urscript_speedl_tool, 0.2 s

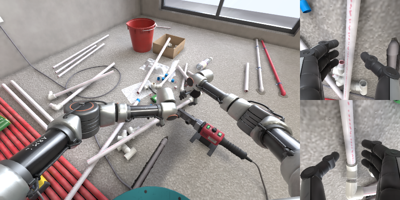R 251 694 619, -18 97 14, -57 -22 79, 45, tips 0 -32 145, 23 32 147, 0 32 147, -23 32 147. L 27 678 452, -19 97 14, 57 22 -79, 45, tips 0 31 144, 23 -31 147, 0 -31 147, -23 -31 147. Base. Head -5 48. Camera 758, 0 74 67, 100 0 0

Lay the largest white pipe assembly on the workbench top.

speedl(in_tool([-0.002, -0.002, 0.089, 0.00, 0.00, 0.00]), a=5) # right
rq_move(159) # right
set_thumb([0.000, 0.000, 0.000]) # right
set_index([0.000, 0.000, 0.000]) # right
set_middle([0.000, 0.000, 0.000]) # right
set_ring([0.000, 0.000, 0.000]) # right
speedl(in_tool([0.001, 0.000, 0.091, 0.00, 0.00, 0.00]), a=5) # left
rq_move(161) # left
set_thumb([0.000, 0.000, 0.000]) # left
set_index([0.000, 0.000, 0.000]) # left
set_middle([0.000, 0.000, 0.000]) # left
set_ring([0.000, 0.000, 0.000]) # left
set_base([0.000, 0.000, 0.00])
set_head([0.00, 0.00])
